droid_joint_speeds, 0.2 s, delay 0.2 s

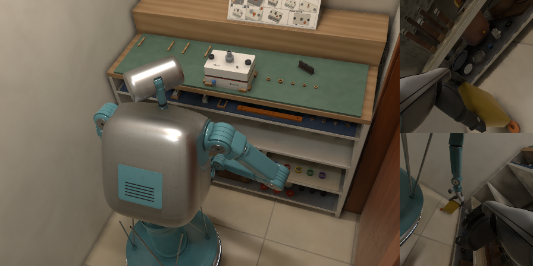R joints 34 48 -73 124 14 -37 7, 328 -69 414, 3 9 -100, 34 94 9, 26, tips 15 26 125, 21 67 125, 4 67 125. L joints 17 6 2 47 -8 4 5, 406 308 165, 4 14 -99, -100 5 -3, 96, tips 15 7 124, 21 -104 124, 4 -104 126. Torso joints 7. Base. Camera -687 -566 1984, 60 28 -74, 32 -94 -10

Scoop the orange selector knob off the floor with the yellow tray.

[0.00, 0.00, 0.00, 0.00, 0.00, 0.00, 0.00, 0.73, 0.000, 0.000, 0.000, 0.000, 0.000, 0.000, 0.000, 0.000, 0.000, 0.02, 0.00, 0.01, -0.06, 0.00, 0.03, -0.01, 0.16, 0.000, 0.000, 0.000, 0.000, 0.000, 0.000, 0.000, 0.000, 0.000, 0.000, 0.000, 0.000, 0.00]
